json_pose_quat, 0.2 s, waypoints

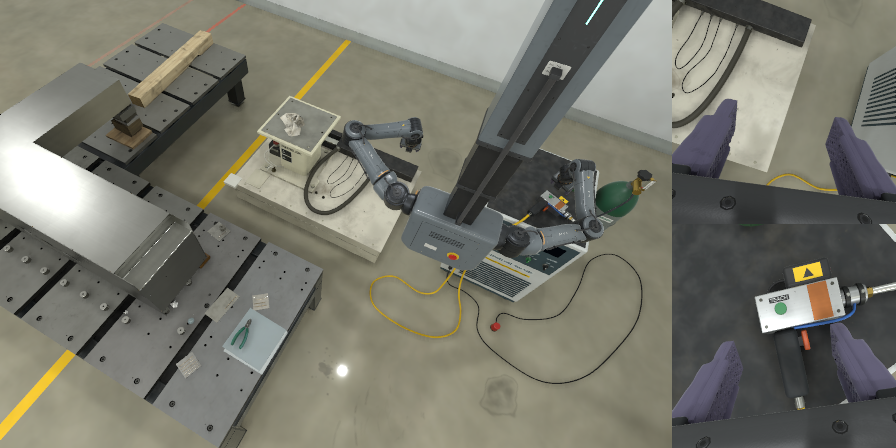R 626 -483 544, 46 -27 -85, -50 -86 0, 75. L 530 300 539, 55 6 -84, 12 -99 0, 76. Base. Camera -913 174 1944, 50 17 -85, 41 -91 6
{"right": {"position": [0.626, -0.483, 0.544], "rotation": [0.071, 0.928, -0.250, 0.267], "gripper": 0.075}, "left": {"position": [0.530, 0.300, 0.539], "rotation": [0.015, -0.956, -0.056, -0.286], "gripper": 0.076}, "base": [0.000, 0.000, 0.000]}

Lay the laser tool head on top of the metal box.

{"right": {"position": [0.626, -0.482, 0.544]}, "left": {"position": [0.530, 0.301, 0.539]}, "base": [0.001, -0.016, 0.005]}
